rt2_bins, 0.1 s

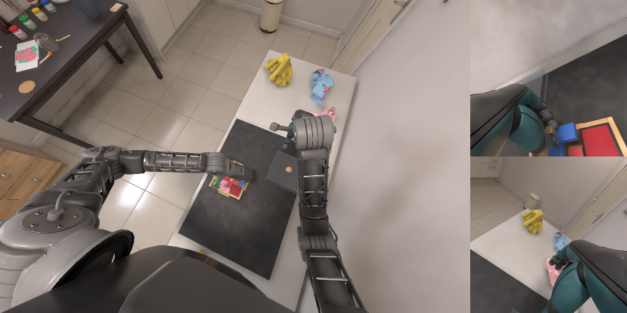R 527 -55 310, 0 0 -100, 100 0 0, 96, tips 15 -12 123, 21 106 124, 4 106 125, -13 107 122. L 342 39 69, 2 -4 -100, -34 94 -5, 6, tips 15 -36 125, 24 -58 126, 6 -57 126, -10 -42 59. Camera 207 21 824, 28 13 -95, 41 -91 0

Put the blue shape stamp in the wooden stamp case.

0 128 128 128 128 128 128 0 128 128 128 128 128 128 128 128 128 128 128 128 128 129 127 128 128 128 255 128 128 128 128 128 128 128 128 128 128 128 128
